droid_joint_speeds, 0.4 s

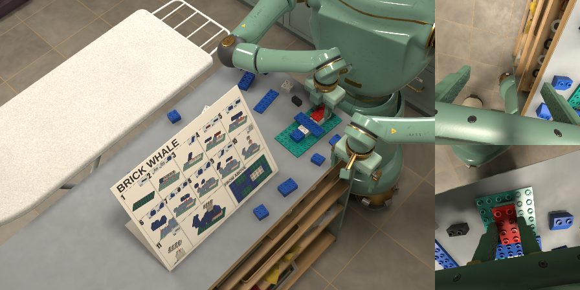R joints 96 14 -77 118 134 -130 -14, 383 -10 888, 0 -1 -100, 26 96 -1, 31. L joints 112 35 -92 94 133 -113 85, 554 165 914, -1 1 -100, -20 -98 0, 110. Torso joints 199. Base. Camera 1298 337 2179, -42 -36 -83, -54 84 -8

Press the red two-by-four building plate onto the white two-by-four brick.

[-0.03, 0.02, 0.01, -0.01, -0.04, 0.01, -0.02, 1.00, 0.00, 0.00, 0.00, 0.00, 0.00, 0.00, 0.00, 0.00, 0.000, 0.000, 0.000, 0.000]
